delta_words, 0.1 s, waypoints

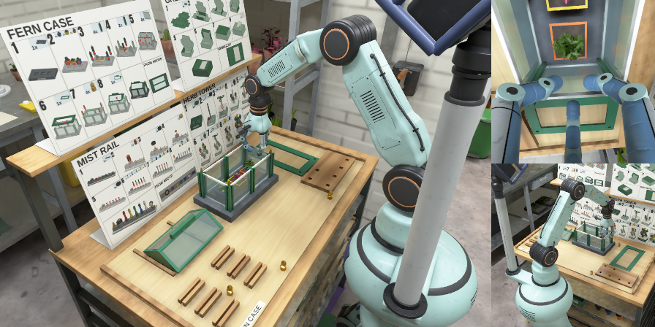R 41 679 1071, -2 100 3, -33 -3 94, 30, tips 0 -23 147, 20 11 146, -20 12 147. Base. Camera 810, 0 57 82, 100 0 0

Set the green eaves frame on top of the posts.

R up 40 away 20 ccw 1 close 7t500505500i496498500m504497500 B500500500
